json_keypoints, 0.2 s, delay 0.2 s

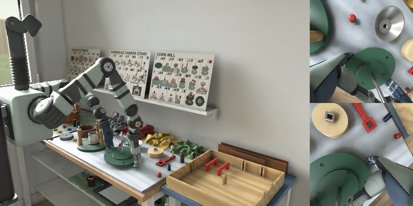R 438 -259 65, -4 72 -70, 4 -70 -72, 81, tips 13 -31 89, 18 110 90, 3 111 91, -11 111 88. L 449 -151 89, -5 -95 -31, -2 -31 95, 81, tips 13 23 95, 18 -110 89, 3 -106 94, -10 -109 89. Base. Camera -375 -1211 657, 70 66 -25, 68 -73 -1
{"right": {"points": [442.1, -345.1, 148.8, 435.8, -224.1, 101.3, 439.4, -294.1, 29.1], "thumb": [13.3, -30.7, 89.3], "index": [17.6, 110.2, 89.5], "middle": [3.3, 110.6, 90.5], "ring": [-10.8, 110.9, 88.0]}, "left": {"points": [455.1, -37.5, 126.5, 448.4, -167.0, 136.6, 450.0, -135.5, 41.1], "thumb": [12.5, 23.1, 94.9], "index": [18.3, -110.2, 89.5], "middle": [3.2, -105.9, 93.7], "ring": [-10.3, -109.3, 89.5]}, "base": [0.0, 0.0, 0.000]}

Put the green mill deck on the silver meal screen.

{"right": {"points": [442.3, -340.4, 149.3, 435.2, -219.8, 101.0, 439.5, -290.2, 29.3], "thumb": [14.1, -34.6, 85.9], "index": [17.5, 110.4, 89.4], "middle": [3.2, 110.8, 90.4], "ring": [-10.7, 111.0, 87.8]}, "left": {"points": [454.0, -41.4, 129.1, 447.1, -170.8, 140.4, 448.9, -140.2, 44.6], "thumb": [12.5, 23.8, 95.1], "index": [17.5, -104.2, 93.6], "middle": [3.2, -106.6, 94.0], "ring": [-10.3, -108.0, 90.5]}}
